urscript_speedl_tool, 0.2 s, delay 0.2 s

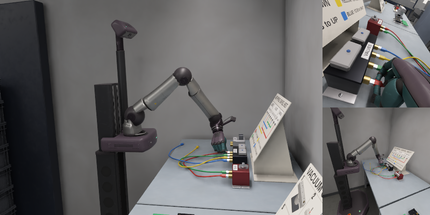R 334 486 1571, 28 95 -16, -36 -5 -93, 1, tips 15 36 104, 18 58 107, 7 46 63, -10 43 55, -22 42 50. Base. Camera 510, -1 13 99, 100 5 0

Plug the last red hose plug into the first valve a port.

speedl(in_tool([0.007, -0.005, 0.003, -0.05, 0.03, 0.06]), a=5)
rq_move(255)
set_thumb([0.000, 0.000, 0.000])
set_index([0.000, 0.000, 0.000])
set_middle([0.000, 0.000, 0.000])
set_ring([0.000, 0.000, 0.000])
set_little([0.000, 0.000, 0.000])
set_base([0.000, 0.000, 0.00])
